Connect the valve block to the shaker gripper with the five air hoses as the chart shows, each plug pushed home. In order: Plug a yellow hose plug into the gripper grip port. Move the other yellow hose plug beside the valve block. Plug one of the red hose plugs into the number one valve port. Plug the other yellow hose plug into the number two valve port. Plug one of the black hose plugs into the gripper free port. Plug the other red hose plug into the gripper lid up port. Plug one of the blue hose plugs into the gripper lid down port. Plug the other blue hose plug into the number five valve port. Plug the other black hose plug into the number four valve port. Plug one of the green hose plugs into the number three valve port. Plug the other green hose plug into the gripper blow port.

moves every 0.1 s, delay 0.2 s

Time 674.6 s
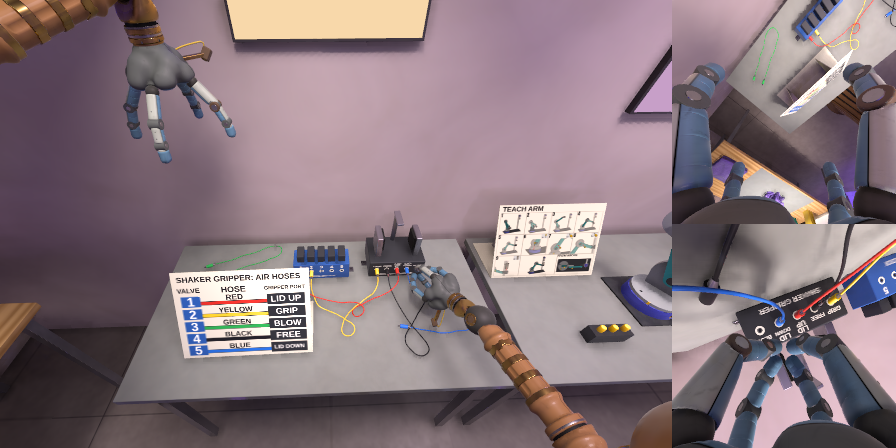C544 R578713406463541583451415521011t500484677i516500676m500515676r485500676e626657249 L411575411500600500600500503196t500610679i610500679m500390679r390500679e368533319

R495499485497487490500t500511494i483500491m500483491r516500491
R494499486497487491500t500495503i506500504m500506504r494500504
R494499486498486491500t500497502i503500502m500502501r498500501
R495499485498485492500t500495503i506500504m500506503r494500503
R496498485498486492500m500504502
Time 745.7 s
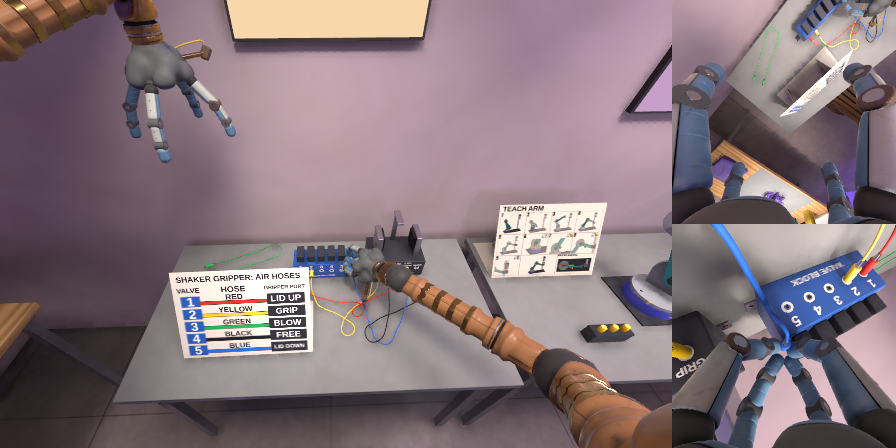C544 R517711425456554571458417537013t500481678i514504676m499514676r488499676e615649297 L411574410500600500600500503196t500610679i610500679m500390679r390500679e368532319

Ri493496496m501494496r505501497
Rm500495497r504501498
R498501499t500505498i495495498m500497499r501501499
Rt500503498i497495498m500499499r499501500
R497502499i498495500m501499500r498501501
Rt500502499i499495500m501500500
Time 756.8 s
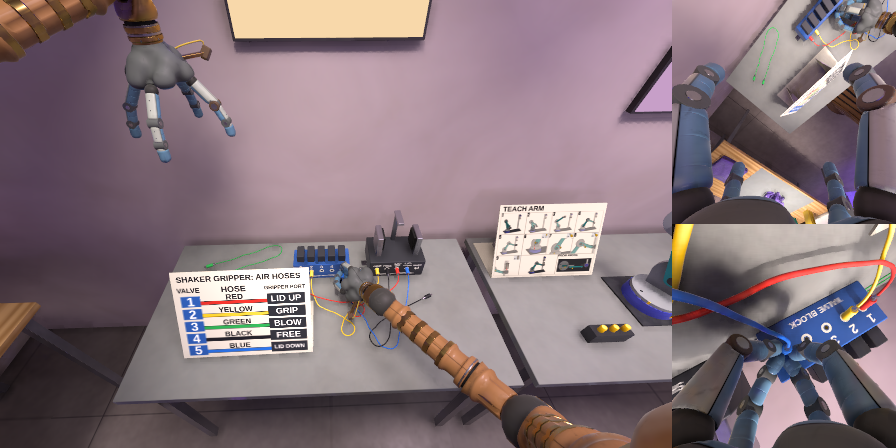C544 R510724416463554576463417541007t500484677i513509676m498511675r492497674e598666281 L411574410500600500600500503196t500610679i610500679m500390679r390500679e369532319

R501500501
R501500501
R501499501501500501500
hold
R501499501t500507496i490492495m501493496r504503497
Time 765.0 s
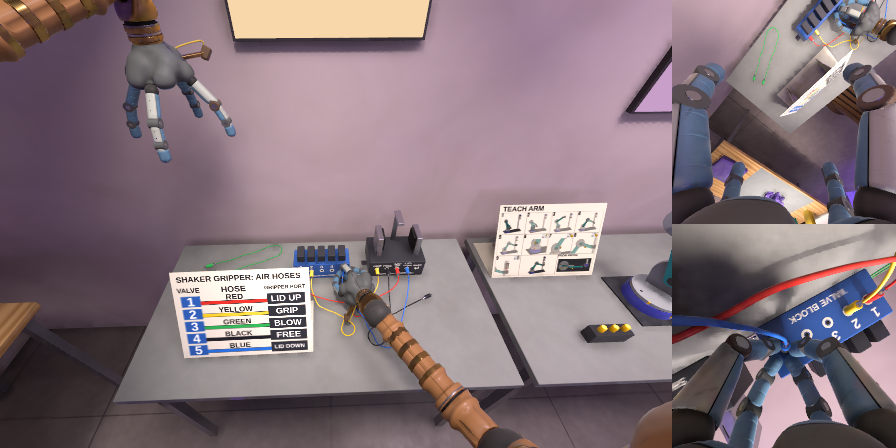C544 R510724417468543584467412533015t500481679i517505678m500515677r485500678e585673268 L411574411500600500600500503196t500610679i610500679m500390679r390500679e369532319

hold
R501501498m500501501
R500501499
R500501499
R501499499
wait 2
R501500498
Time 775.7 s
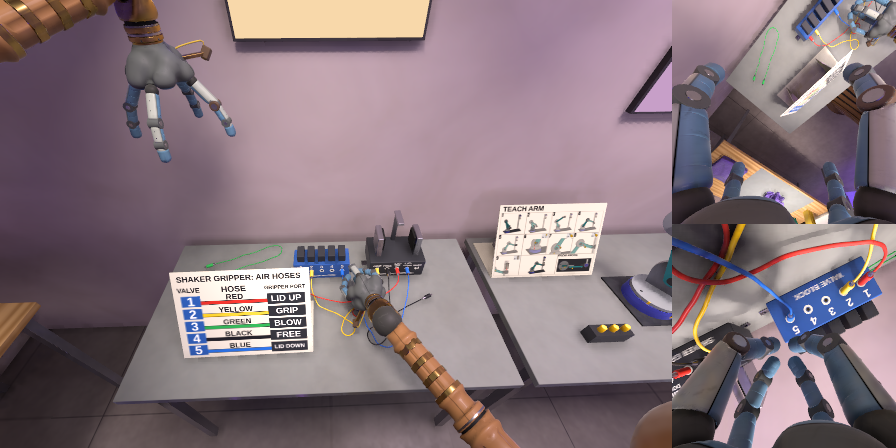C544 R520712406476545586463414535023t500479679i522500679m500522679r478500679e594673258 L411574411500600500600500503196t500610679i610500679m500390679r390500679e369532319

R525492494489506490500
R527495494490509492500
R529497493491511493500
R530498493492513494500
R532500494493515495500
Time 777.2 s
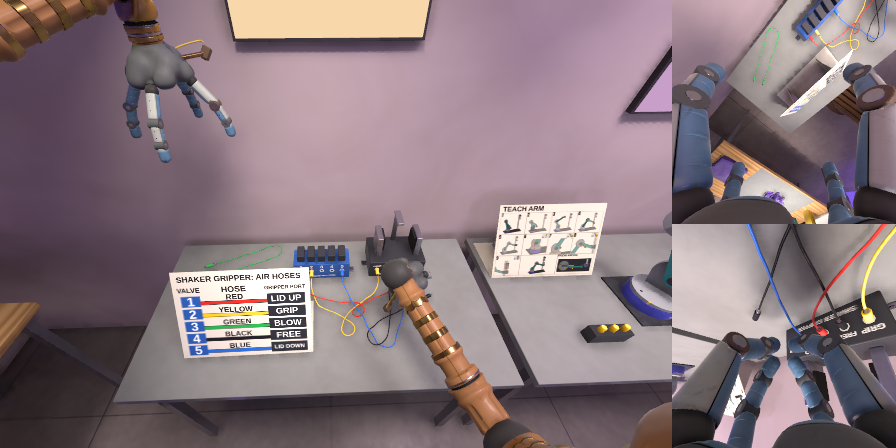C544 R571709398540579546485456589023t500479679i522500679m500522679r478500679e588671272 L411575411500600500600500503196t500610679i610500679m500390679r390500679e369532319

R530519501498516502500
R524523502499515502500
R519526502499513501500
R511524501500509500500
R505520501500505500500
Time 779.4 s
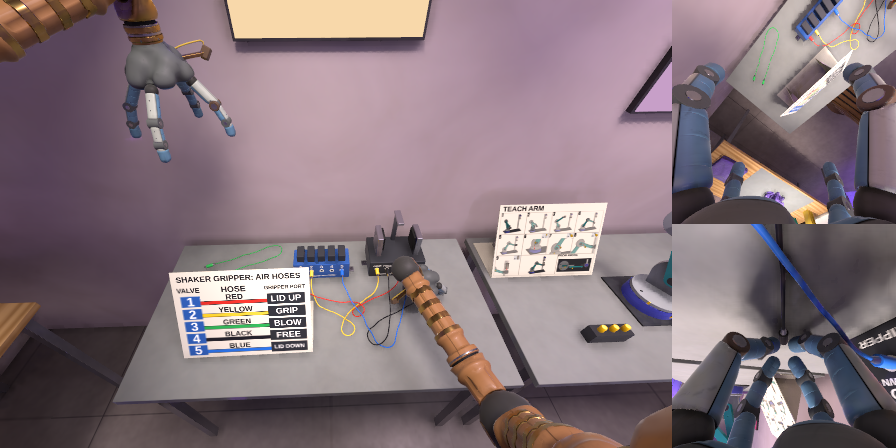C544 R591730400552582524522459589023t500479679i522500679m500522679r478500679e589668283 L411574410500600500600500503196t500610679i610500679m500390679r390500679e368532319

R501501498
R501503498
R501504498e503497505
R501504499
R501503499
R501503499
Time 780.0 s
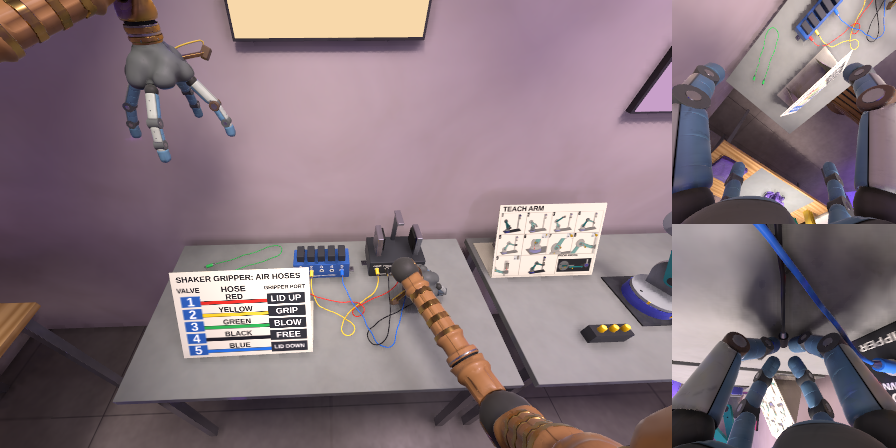C544 R591731399552582524522459589023t500479679i522500679m500522679r478500679e589668283 L411574410500600500600500503196t500610679i610500679m500390679r390500679e368532319

R501503499
R501503499t500499501
R501504499t500498501
R500505499t500497502i500498501
R500505500t500496502
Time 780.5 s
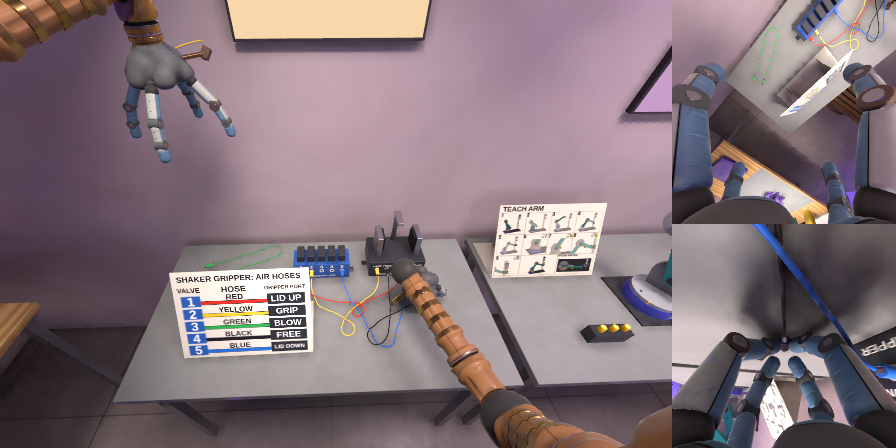C544 R591733400552582524522459589021t500481678i521501679m500522679r478500679e589667284 L411574410500600500600500503196t500610679i610500679m500390679r390500679e369532319

Rt500495503i500497501
Rt500494503
Rt500493503i501496501
Rt500495503i501497501m500497500r503500500
R501505499t500497502i501498500m500495500r505500500
Rr505500500
Rt500501500i494498498m500495497r505500497
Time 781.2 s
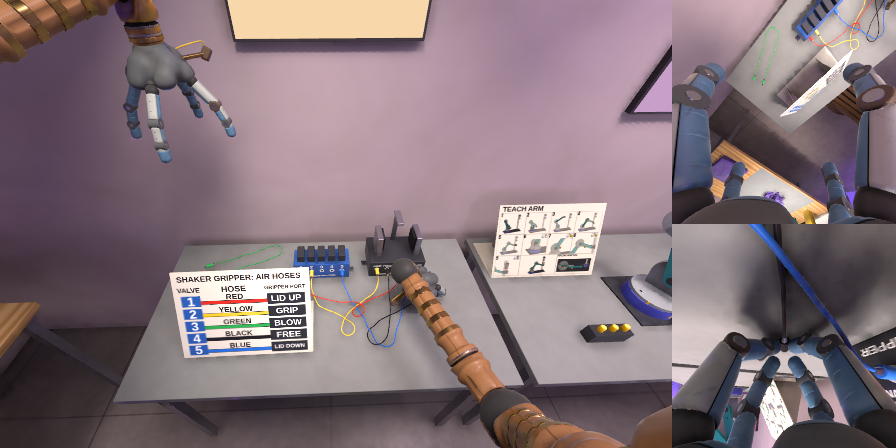C544 R591733400552582524522459589020t500481677i520501679m500521679r479500679e589667285 L411575411500600500600500503196t500610679i610500679m500390679r390500679e369533320

Rt500505498i488498495m500491494r509500494
Rt500508496i484498492m500488492r513500492
R501502500m500491495r509500495
hold
R501500499
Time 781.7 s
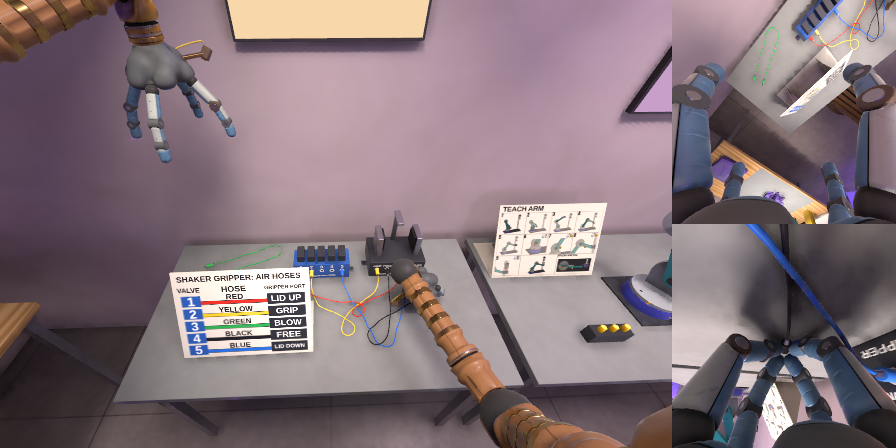C544 R591734400552582524522460589005t500486676i517506678m501510674r490499674e589667284 L411575411500600500600500503196t500610679i610500679m500390679r390500679e369532319

hold
R500499498
Rt500504498i488494494m499497498r504501498
Rt500501500i492494497m499501501r500501501
R501500499t500500501i495494498m499503502r498501501
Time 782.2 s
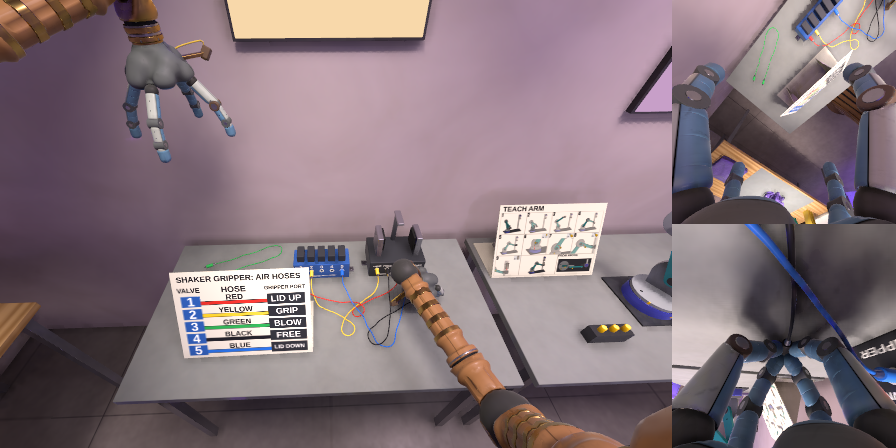C544 R591733400552582524522459589005t500485676i517506678m501510674r490499674e589667284 L411574410500600500600500503196t500610679i610500679m500390679r390500679e368532319

Ri494495497
Rt500502499i491495496m499498499r502501499
R502500499t500504498i489495495m499496498r505501498
Rt500505498i488495494m499494497r506500497
R502499499t500506497i486495493m499493496r507500496
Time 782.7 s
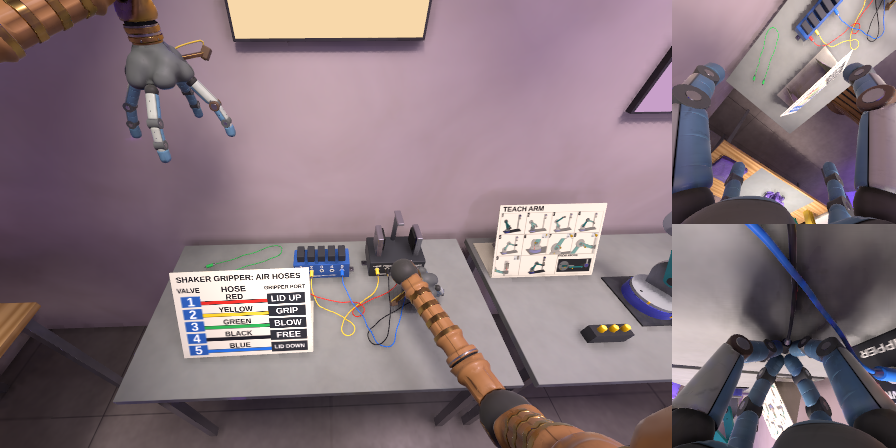C544 R591733400552582524522459589007t500485677i517505678m501512675r489500675e589667284 L411574410500600500600500503196t500610679i610500679m500390679r390500679e369532319

R501498499t500505498i488495494m499495498r505501498
Rt500504498i490495495m499497499r503501499
R501498499t500502499i493495497m499501501r500501500
R501497499
R500496499
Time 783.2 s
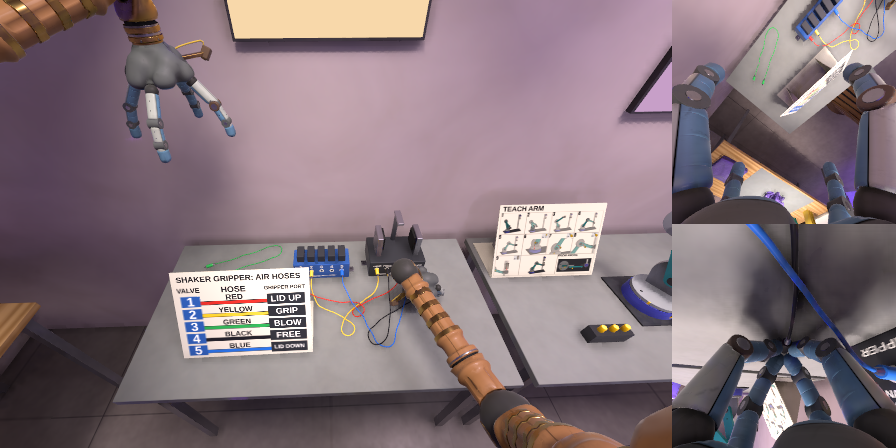C544 R591733400552582524522459589007t500484678i517505678m501510675r489499676e589668283 L411574410500600500600500503196t500610679i610500679m500390679r390500679e368532319

R500496499
R500496499
R501497499
hold
hold
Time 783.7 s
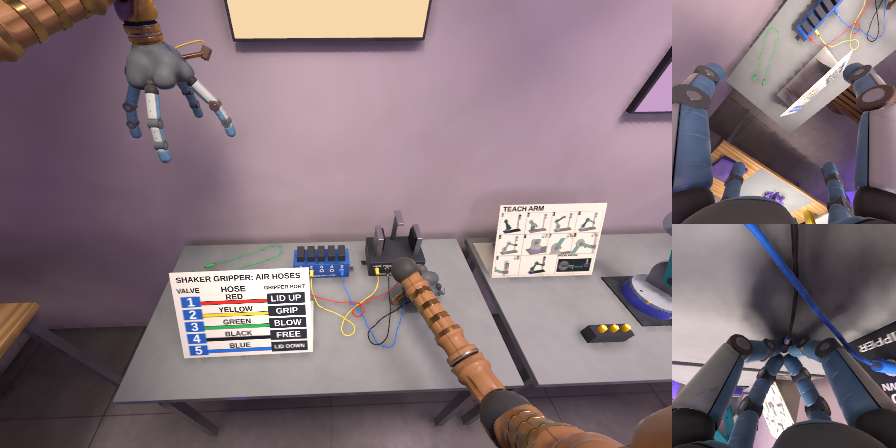C544 R591731400552582524522459589008t500483678i517505679m500511676r488499676e589667283 L411574410500600500600500503196t500610679i610500679m500390679r390500679e368532319

hold
R502498499501499500500
R503496500501497499500
R506494501501494498500
R509491503501493498500
R509491503502492498500
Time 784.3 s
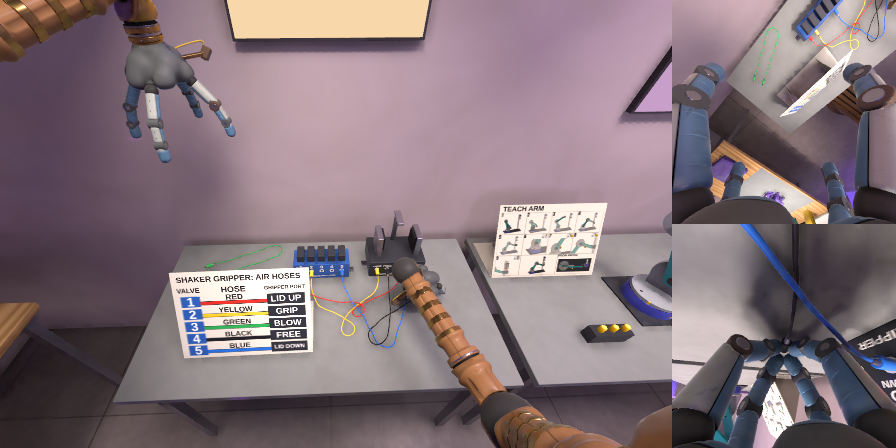C544 R592730400552581526520459589009t500483678i517505679m500511676r488499676e589668282 L411574410500600500600500503196t500610679i610500679m500390679r390500679e368532319

R509491504502492498500
R508491504502492498500
R506491504502492498500e508499497
R505492504502492498500
R505492505502492499500
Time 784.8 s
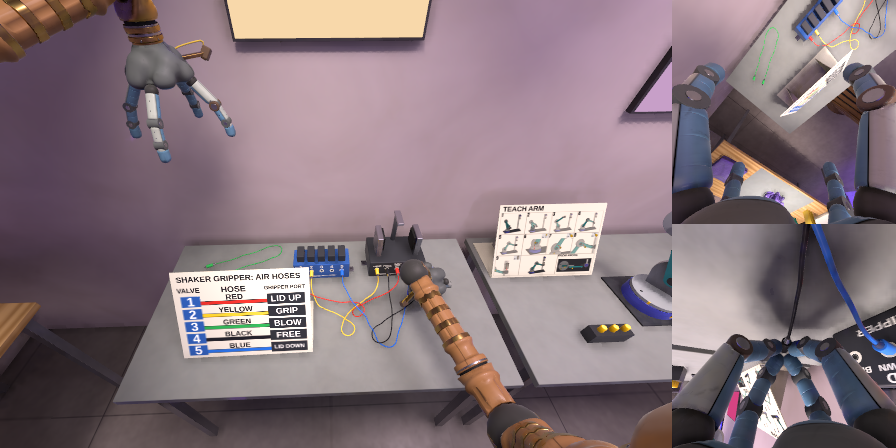C544 R596726403551578536505456589009t500483678i517505679m500511676r488499676e591669277 L411574410500600500600500503196t500610679i610500679m500390679r390500679e368532319

R504492505502492500500
R505492506502492500500
R505490506502492500500
R506488506502493501500
R505490506502493501500
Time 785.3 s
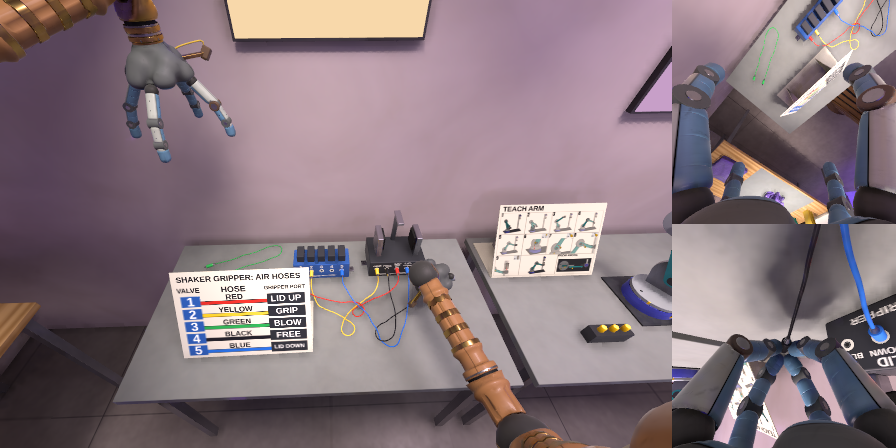C544 R598721407546576546490453588009t500483678i517505679m500511676r488499676e594669273 L411574410500600500600500503196t500610679i610500679m500390679r390500679e368532319

R505491507502492501500
R505491506502492501500
R506490506502492501500t500504498i492495496m500498499r502501499
R505490505502492501500i493495497m500499500
R504491505502492501500i492495496m500498499
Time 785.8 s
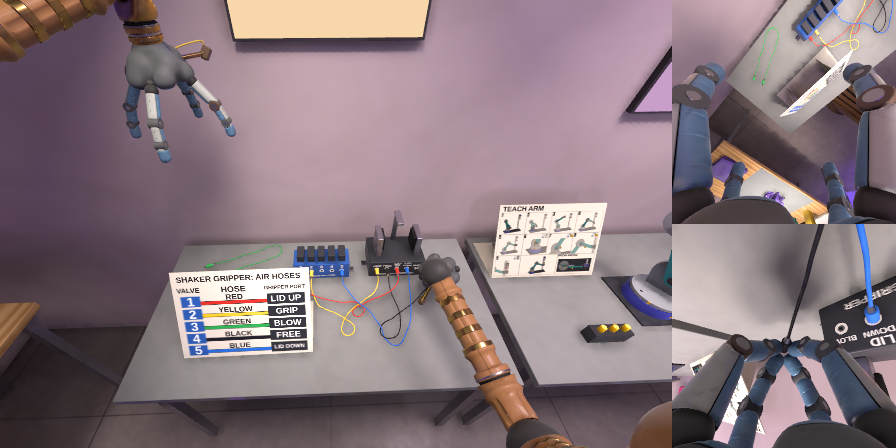C544 R600716411537575555479450584009t500483678i517505679m500511676r488499676e598669271 L411574410500600500600500503196t500610679i610500679m500390679r390500679e368532319

R503493504502492501500i493495497m500499500e514494500
R503494504502492502500
R504494504502493503500i492495496m500499499
R503495504502493504500i493495496
R503495504502493505500
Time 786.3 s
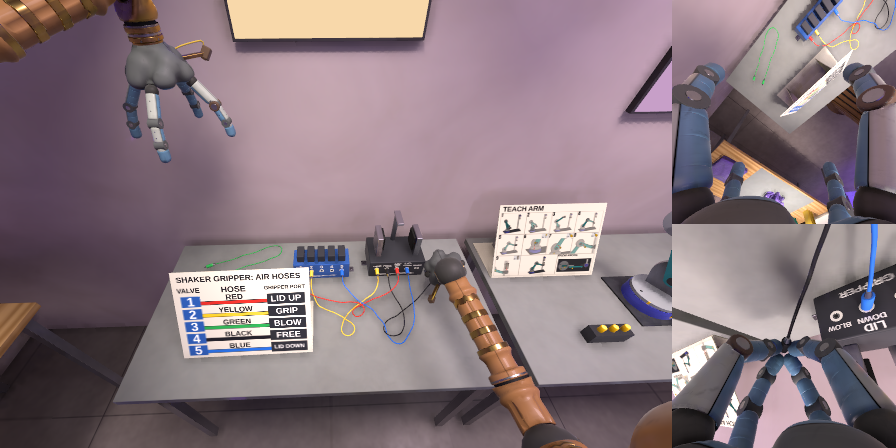C544 R602712415527574562467446578008t500483678i517505679m500511676r489499676e604667268 L411575410500600500600500503196t500610679i610500679m500390679r390500679e368532319

R502494504503492505500t500505498i492495496m500498499r503501499
R501494505503492505500t500504498r502501499
R500495505502493505500t500505497i491495495m499497498r503501498
R500496505502493505500t500504498i493495496m499499499r502501499
R499496504502493505500t500505498i491495496m499497499r503501499
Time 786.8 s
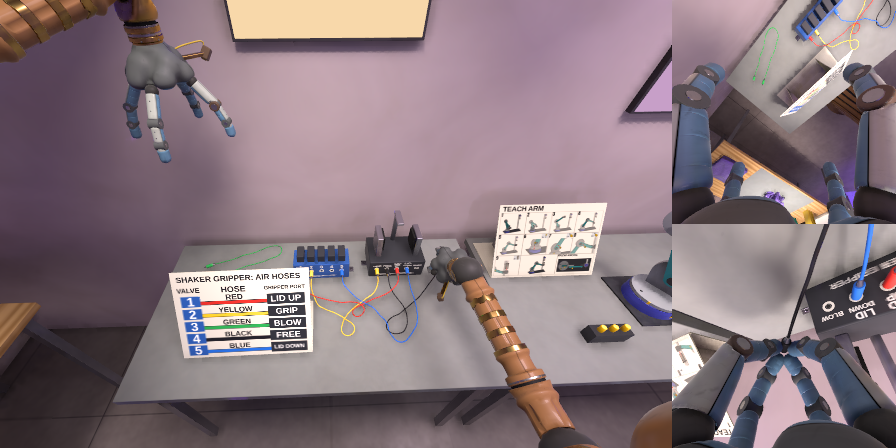C544 R602709419510572568461440570008t500483678i516505678m501511676r489499676e612664267 L411574411500600500600500503196t500610679i610500679m500390679r390500679e368532319

R499496504502492505500t500506497i490495495m500496498r504501498
R499496504502492505500t500507496i488495494m500494497r506501497
R499497504502493505500t500508495i487495493m500493496r507501496
R499497503503493505500t500509495i486495492m499492495r508501495
R498497503503492505500r508501495
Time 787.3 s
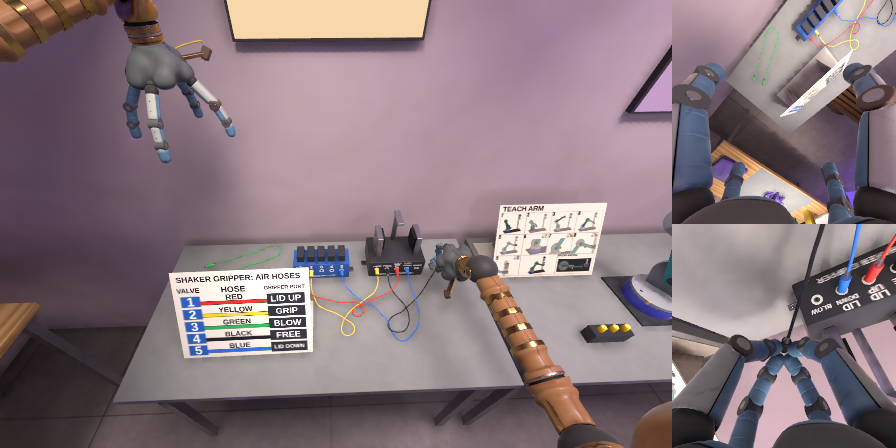C544 R601707422495570571458434562006t500485677i514503678m500510675r490499676e619659268 L411574411500600500600500503196t500610679i610500679m500390679r390500679e368532319

R498498503502492505500
R500499498500502499500t500497502i503501502m500505503r495501503
Rt500501500i498501499m500499500r501501500
R499499497t500505497i492501495m500493496r507501496
Rt500508496i489501494m500489494r511500494
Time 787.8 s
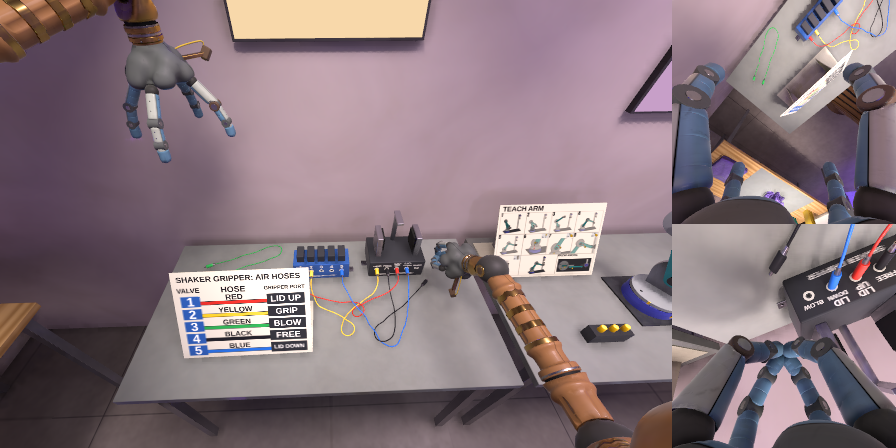C544 R600707423486568572457430557006t500486677i511499676m500511676r489499676e621657268 L411574410500600500600500503196t500610679i610500679m500390679r390500679e368532319

hold
R500500498499501499500t500495502i507501503m500507503r492500503
R498502497498503498500
R496504494498505496500
R495507491497508493500i503500501
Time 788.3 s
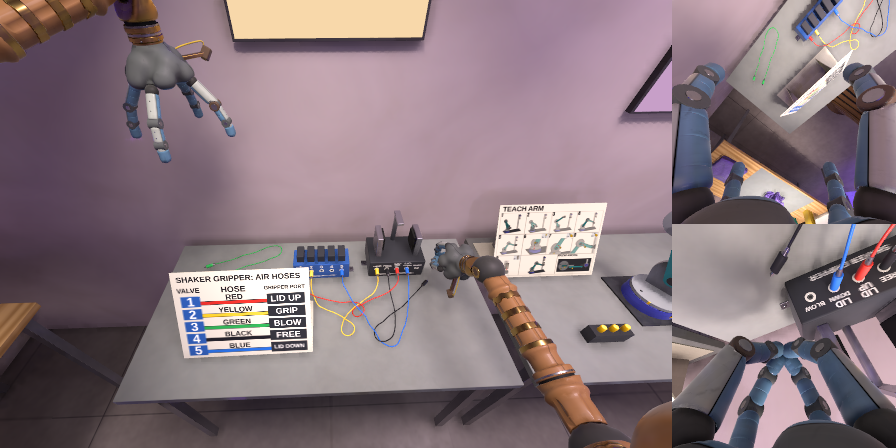C544 R600707423490569572457432559009t500485678i513500677m500514677r487500677e619659268 L411574411500600500600500503196t500610679i610500679m500390679r390500679e368532319

R494510490495510491500
R493512490495510491500
R493512489495511491500
R491514489496511491500
R489515490497511491500
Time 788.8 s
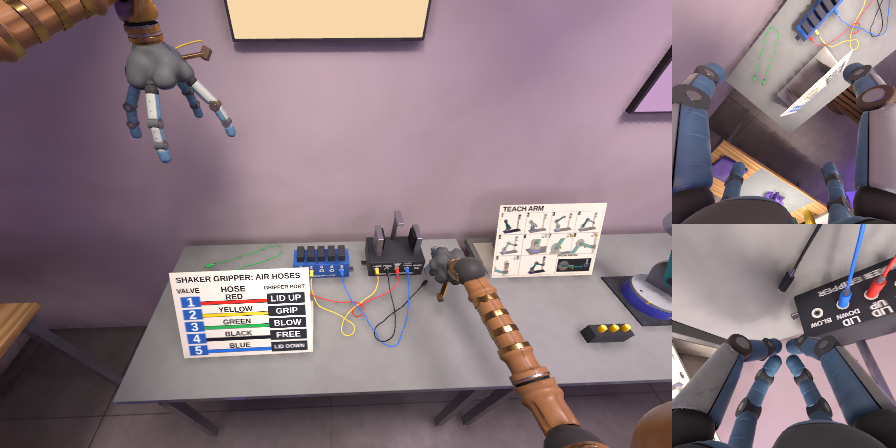C544 R598712419508573567458441569016t500482679i517500679m500518679r482500679e611664268 L411574411500600500600500503196t500610679i610500679m500390679r390500679e368532319

R487517491498511492500
R487519493499510493500
R490520496499507494500
R493519498500504496500
R496515499e498498508
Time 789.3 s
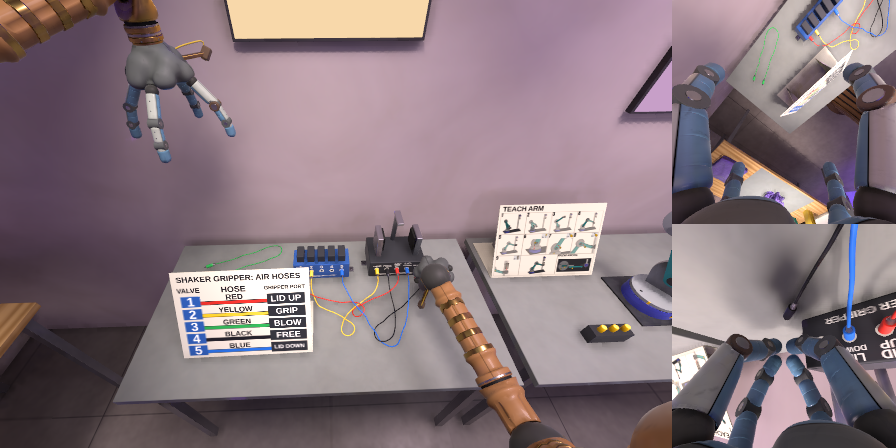C544 R593721414531574560465450580016t500482679i518500679m500518679r482500679e598669270 L411575411500600500600500503196t500610679i610500679m500390679r390500679e368532319

R497510499
R500504499
R500501499
hold
hold
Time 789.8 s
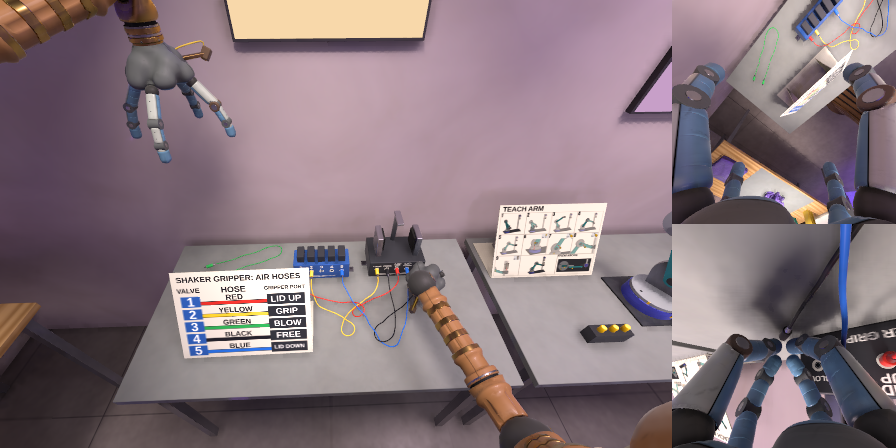C544 R591729414536573558466452581016t500482679i518500679m500518679r482500679e595669272 L411575410500600500600500503196t500610679i610500679m500390679r390500679e368533319

hold
R500500499
R500501499
R500502499
R500503500
R500503500
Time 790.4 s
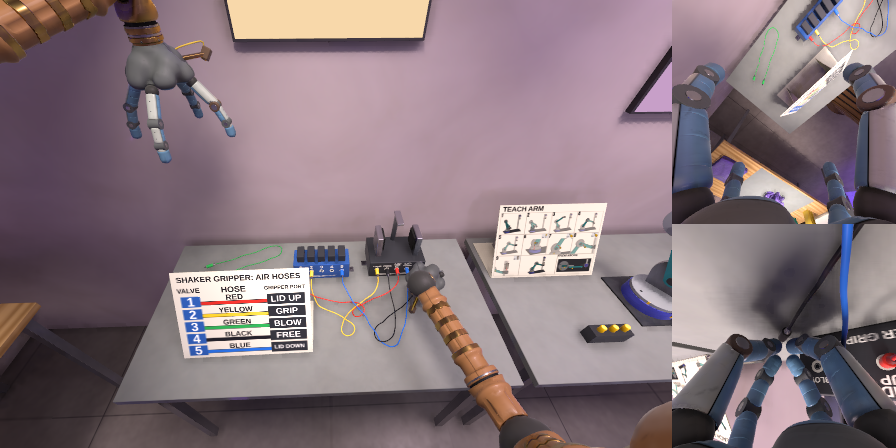C544 R591729414536573558466452581016t500482679i518500679m500518679r482500679e595669272 L411575410500600500600500503196t500610679i610500679m500390679r390500679e368533319

R501502499
R501502498
R500503498
R500503499
R500502500
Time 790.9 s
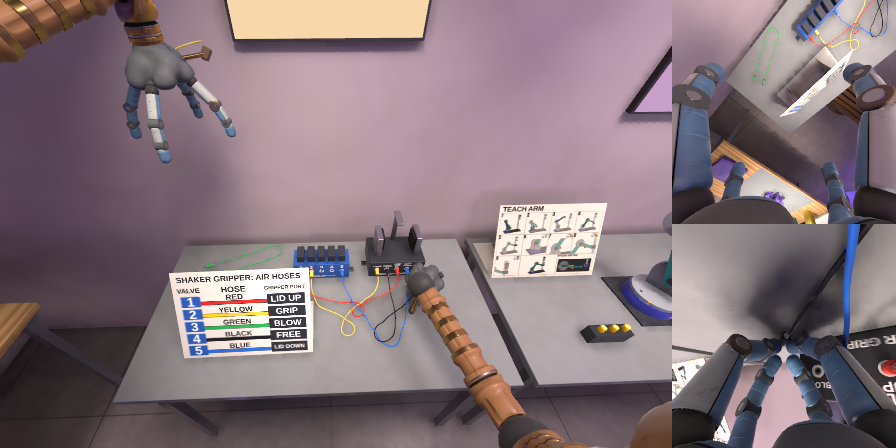C544 R591731414536573558466452581016t500482679i517500679m500518679r482500679e595669273 L411575410500600500600500503196t500610679i610500679m500390679r390500679e368533319

R501502500
R501503499
R500499499i501498501
R501498499t500499501
hold
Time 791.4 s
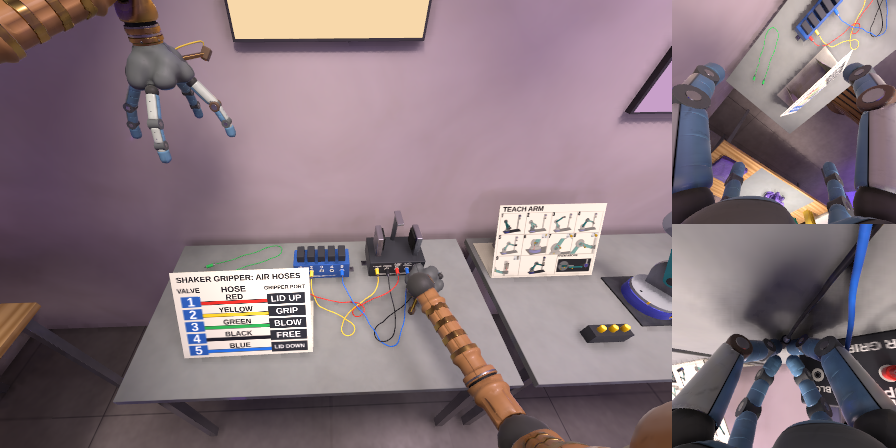C544 R591732414536573558466452581015t500483678i517502678m500518679r482500679e595669273 L411575411500600500600500503196t500610679i610500679m500390679r390500679e368533319

Ri501498500
hold
hold
hold
R502500499500501500500i500498500
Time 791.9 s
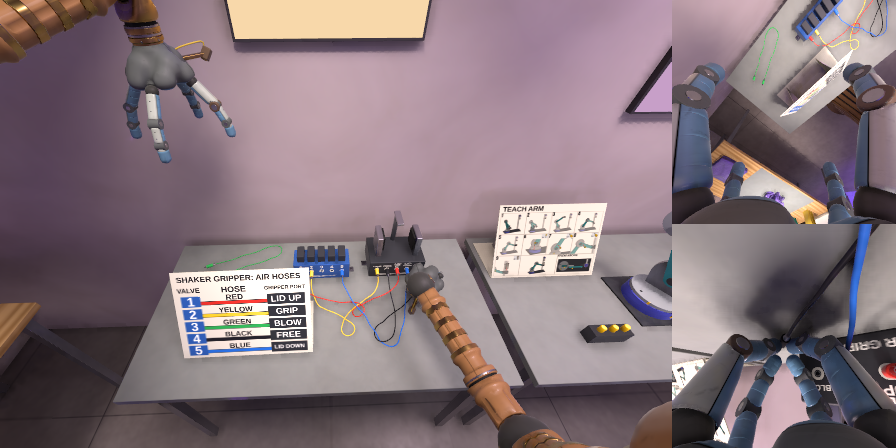C544 R591732414536573558466452581016t500482679i518500679m500518679r482500679e595669273 L411575411500600500600500503196t500610679i610500679m500390679r390500679e368533319

R505500499500502500500
R508500499500503500500
R511500499500504500500
R513500499500505500500
R514500498499505500500
